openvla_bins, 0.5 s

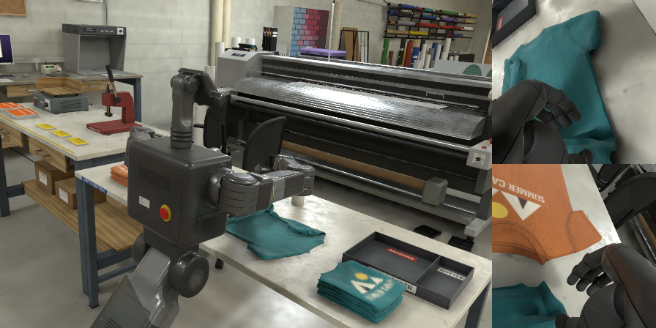R 92 137 1882, -9 92 39, -26 -40 88, 38, tips 15 21 124, 21 73 125, 4 73 126, -12 73 122, -28 76 110. L -80 188 1700, -15 92 36, -86 -30 41, 38, tips 15 -20 124, 21 -73 126, 4 -73 125, -12 -74 122, -27 -76 109. Base. Camera 778, 6 -95 -31

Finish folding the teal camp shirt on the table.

145 123 108 124 141 132 100 128 128 128 128 128 128 128 128 128 128 128 128 128 128 128 125 118 132 127 113 119 101 128 128 128 128 128 128 128 128 128 128 128 128 128 128 128 128 128 128
